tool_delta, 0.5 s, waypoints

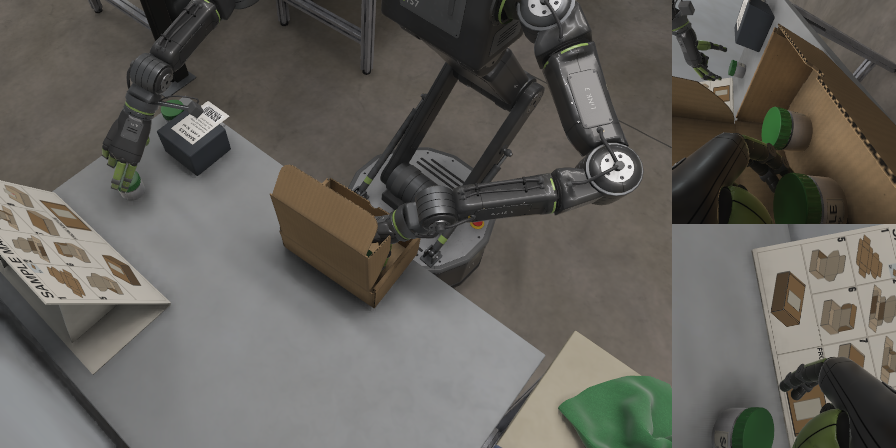R -473 931 729, -46 89 8, -15 1 -99, 82, tips 15 0 126, 24 97 126, 6 97 126, -10 41 65, -21 39 59. L 24 969 510, -25 88 -39, 85 1 -53, 51, tips 15 -10 124, 25 -78 126, 6 -74 124, -10 -43 56, -22 -42 51. Base. Camera 1801, -2 85 53, 100 2 0

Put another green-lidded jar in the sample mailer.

R506501554499500499496t500499498i500497500m500490500r500500501l500500501 L507512408499499500523t500508500i499486499m500483501r500503508l501502507 B500500500
